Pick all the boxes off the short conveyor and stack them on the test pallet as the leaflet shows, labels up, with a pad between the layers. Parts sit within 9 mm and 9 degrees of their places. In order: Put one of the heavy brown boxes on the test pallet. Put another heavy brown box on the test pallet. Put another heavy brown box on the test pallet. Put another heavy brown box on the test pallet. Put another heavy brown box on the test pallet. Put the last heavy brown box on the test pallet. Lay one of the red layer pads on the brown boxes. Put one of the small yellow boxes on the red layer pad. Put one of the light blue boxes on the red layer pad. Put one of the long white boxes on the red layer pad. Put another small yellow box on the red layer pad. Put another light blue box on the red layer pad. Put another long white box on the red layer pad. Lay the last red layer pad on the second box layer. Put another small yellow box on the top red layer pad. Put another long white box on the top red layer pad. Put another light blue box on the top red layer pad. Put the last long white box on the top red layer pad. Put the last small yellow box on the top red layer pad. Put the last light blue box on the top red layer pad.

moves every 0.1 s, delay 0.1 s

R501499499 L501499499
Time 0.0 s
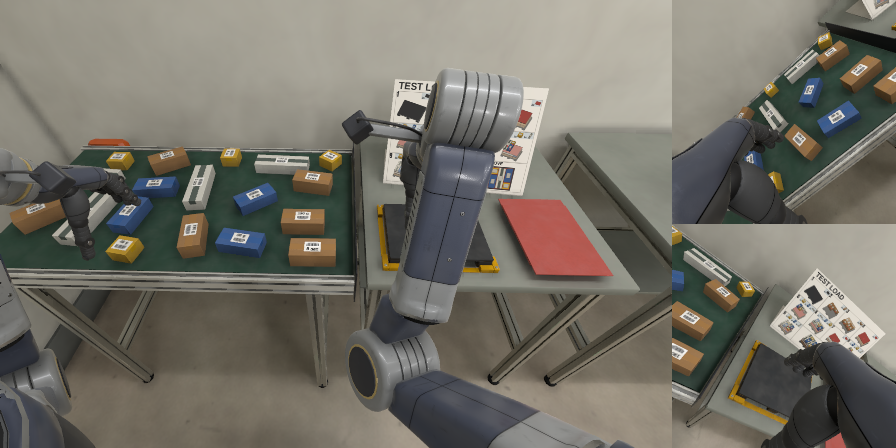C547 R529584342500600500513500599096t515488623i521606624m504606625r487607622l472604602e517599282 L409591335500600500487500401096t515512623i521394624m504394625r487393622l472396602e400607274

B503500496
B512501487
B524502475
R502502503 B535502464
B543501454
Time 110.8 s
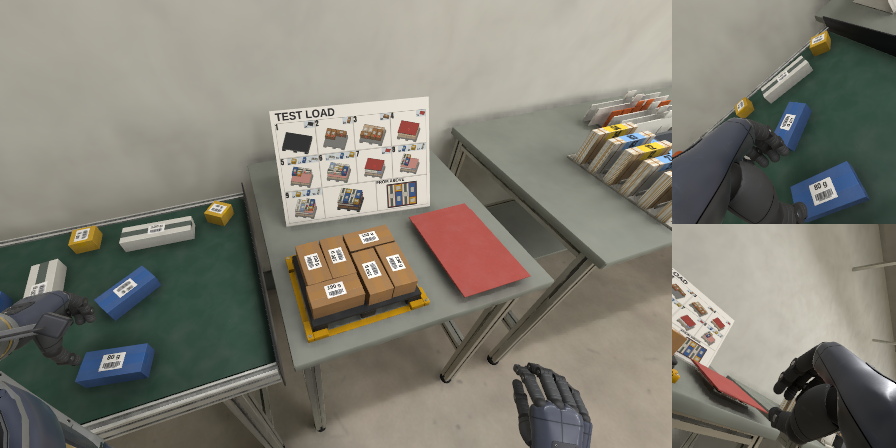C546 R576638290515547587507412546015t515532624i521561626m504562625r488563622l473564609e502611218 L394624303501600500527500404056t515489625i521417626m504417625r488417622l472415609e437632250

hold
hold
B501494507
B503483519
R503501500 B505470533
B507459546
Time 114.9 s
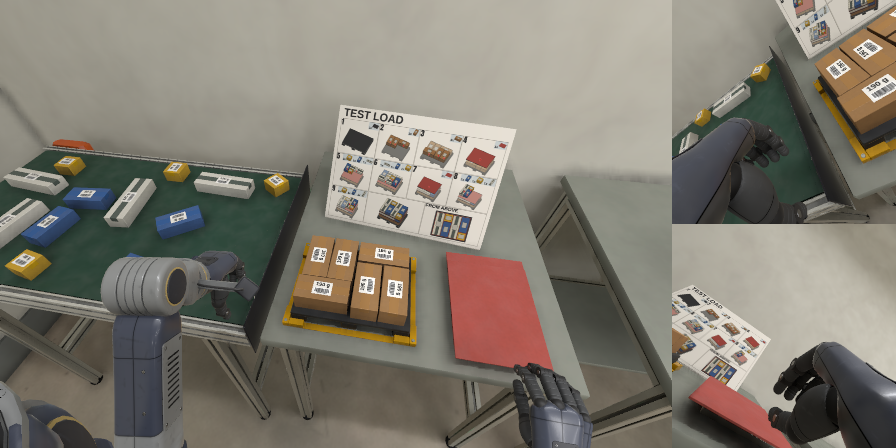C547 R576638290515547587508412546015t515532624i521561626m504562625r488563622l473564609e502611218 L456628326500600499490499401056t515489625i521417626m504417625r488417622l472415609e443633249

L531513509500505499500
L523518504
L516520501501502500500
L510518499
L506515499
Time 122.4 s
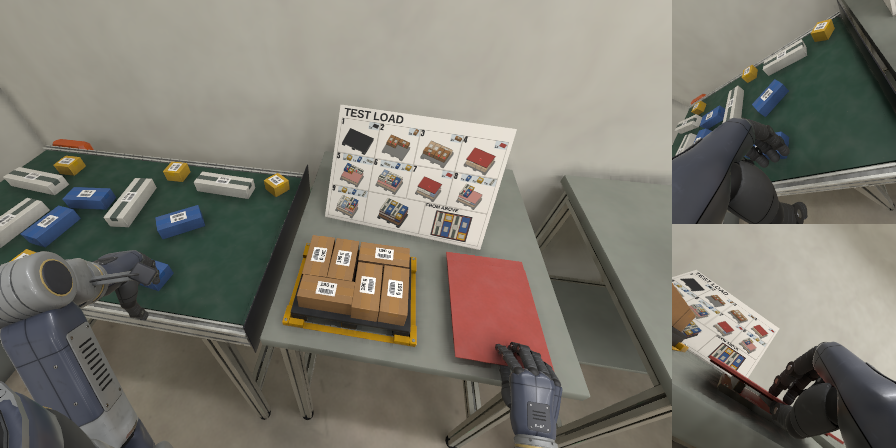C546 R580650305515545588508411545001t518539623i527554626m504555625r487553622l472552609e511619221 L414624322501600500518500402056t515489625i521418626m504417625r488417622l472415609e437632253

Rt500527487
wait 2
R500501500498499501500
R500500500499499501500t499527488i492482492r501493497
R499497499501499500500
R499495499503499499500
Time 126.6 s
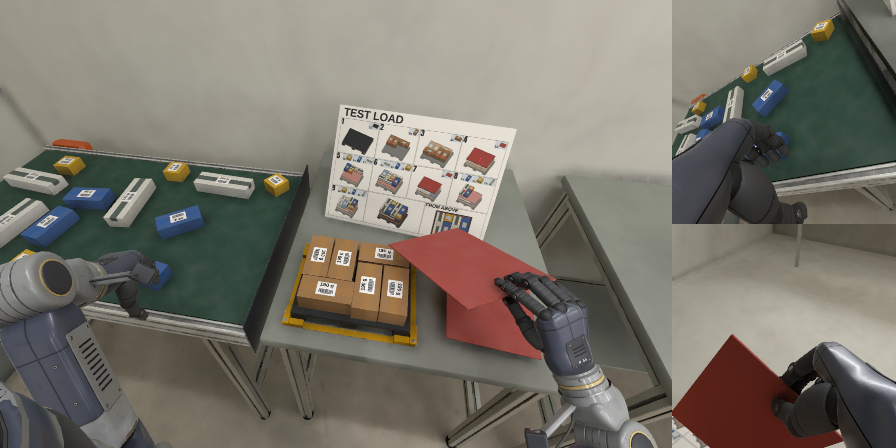C547 R567608316463517591485402512000t517542622i523554626m505553624r488550621l473551609e534630222 L414624322501600500518500402056t515489625i521418626m504417625r488417622l472415609e437632253

R488501512500487500500
R488500512500487500500
R488500512500486500500
R488499512500486500500t498521491i499480491
R488499512500487500500
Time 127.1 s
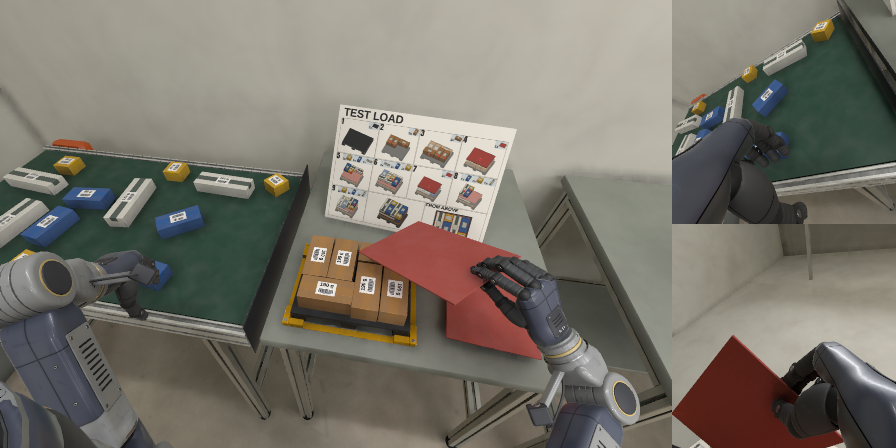C547 R559608323441517579482402508000t515541622i520554625m505553624r488550621l473551609e547633227 L414624321501600500518500402056t515489625i521418626m504417625r488417622l472415609e437632253

R486499512500487500500
R486500512500487500500
R487500512500487500500
R487499513500487500500
R486499513501487500500
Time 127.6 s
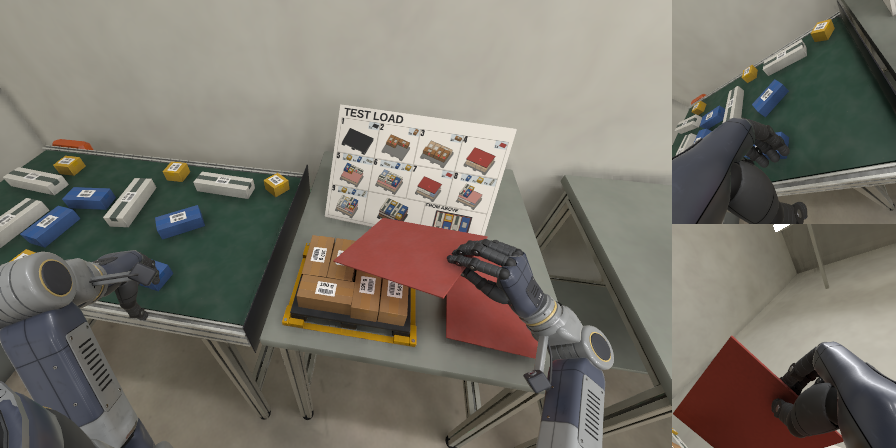C547 R550608330421517559481402503000t515541623i521554626m505553624r488551621l473551609e563632237 L414624321501600500518500402056t515489625i521418626m504417625r488417622l472415609e437632253

R486500513501487500500
R487500513500487500500
R487499513500487500500
R487499512500487500500
R487500512500488500500e516486528
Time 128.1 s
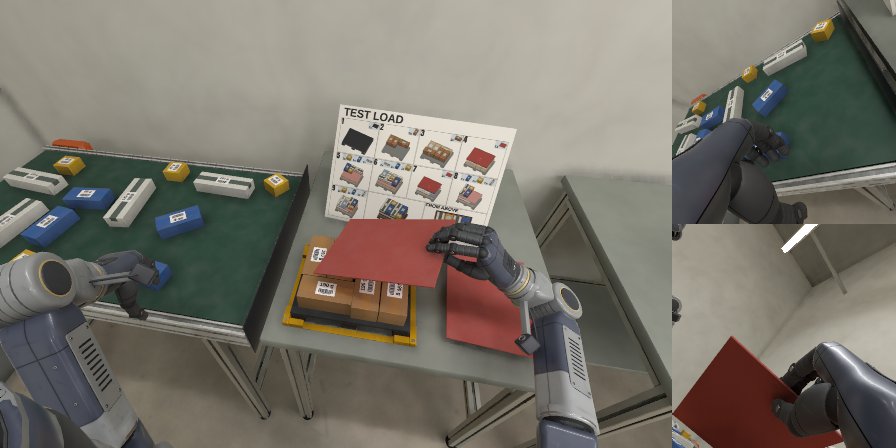C547 R542608337409517537481402498000t515541623i521554626m505553624r488551621l473551609e574627251 L414624321501600500518500402056t515489625i521418626m504417625r488417622l472415609e437632252

R489500510500490500500
R491500508500491500500i498479490l499499500
R492503506500493500500
R494506505500495500500
R497506502
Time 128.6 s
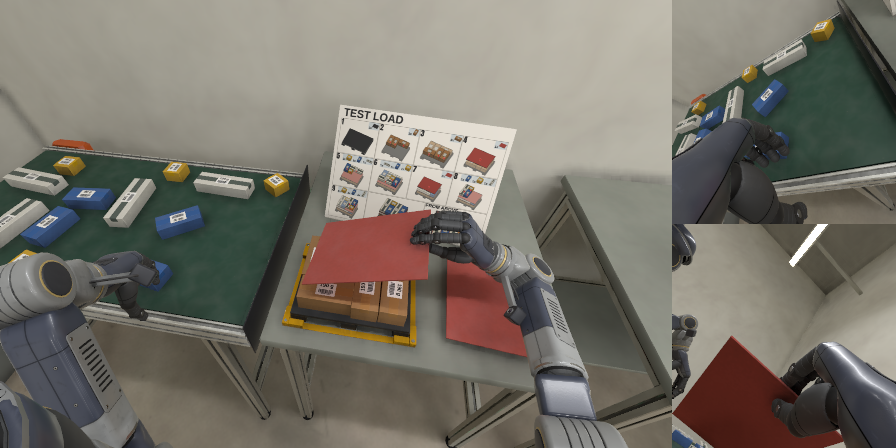C547 R537610341404517522481402495000t515541623i521554626m505553624r488551621l472551609e577622261 L414624321501600500518500402056t515489625i521418626m504417625r488417622l472415609e437632252

R499504499
R500503498
hold
hold
R500499499500499500500
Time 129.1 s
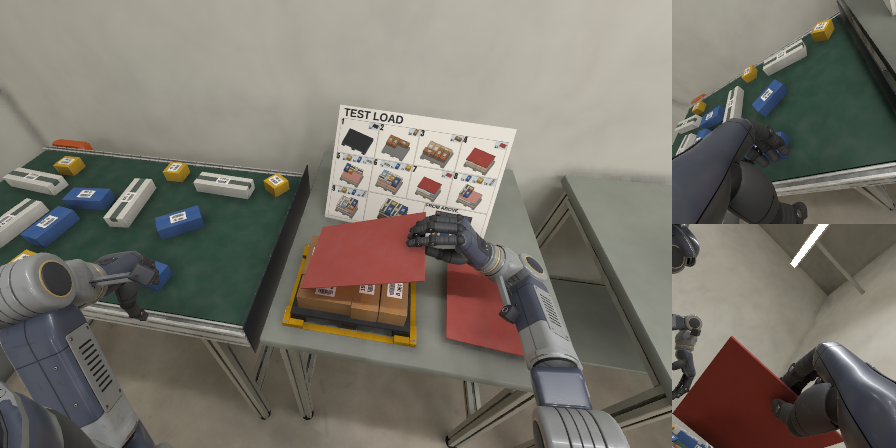C547 R536612342403517520482402495000t515541623i521554626m505553624r488551621l472551609e577621263 L414624321501600500518500402056t515489625i521418626m504417625r488417622l472415609e437632252

hold
hold
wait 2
Rt497520491l501499499
R499499499
hold
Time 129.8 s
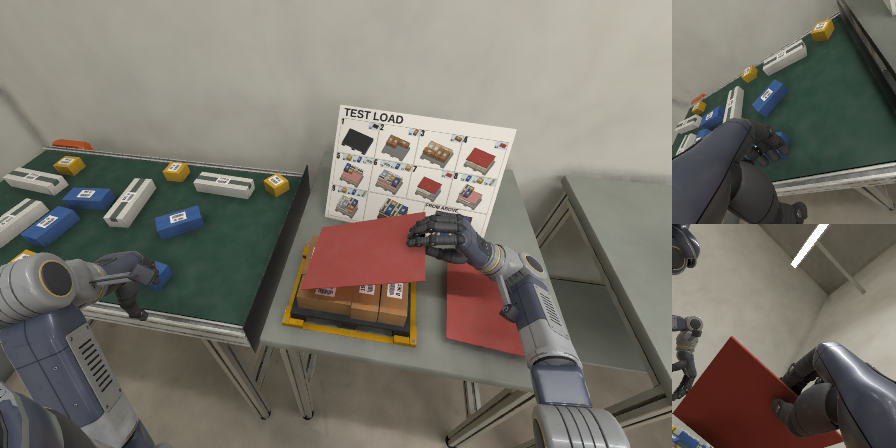C547 R536612342403517519482402494000t515541623i521554626m505553624r488551621l472551609e577621263 L414624321501600500518500402056t515489625i521418626m504417625r488417622l472415609e437632252

hold
R500499498
hold
R501500499
R501502499
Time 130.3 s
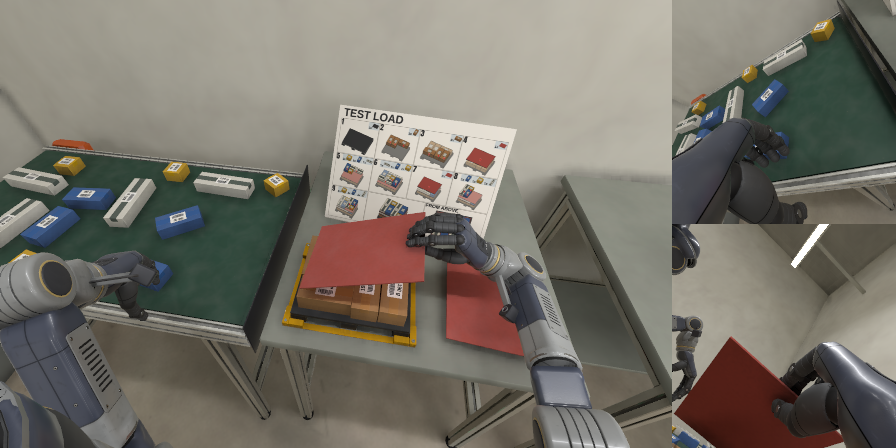C547 R536612342403517519482402495000t515541623i521554626m505553624r488550621l473551608e577621263 L414624321501600500518500402056t515489625i521418626m504417625r488417622l472415609e437632252

R500504499501500500500
R500507498501499500500
R501509498501499500500
R501510497501499500500
R500509497501499499500
